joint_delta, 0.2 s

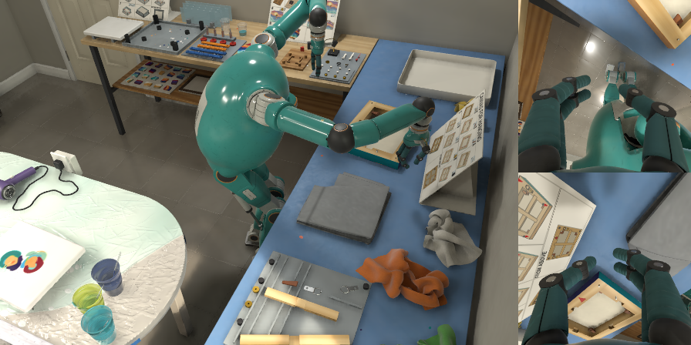R joints 98 77 -66 79 -84 94 14, 568 -378 944, 0 0 -100, -98 -19 0, 24, tips 0 -21 145, 12 20 146, -12 21 146. L joints 122 71 -57 136 -56 97 7, 293 137 1052, 0 1 -100, -1 -100 -1, 40, tips 0 29 146, 12 -28 147, -12 -28 147. Torso joints 415. Base. Camera 49 -1582 2027, -2 74 -67, 100 -3 -7

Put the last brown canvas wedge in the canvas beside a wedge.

R500501500502501500501501t500500500i500500500m500500500 L501500501502500500502501t500500500i500500500m500500500 B483489433
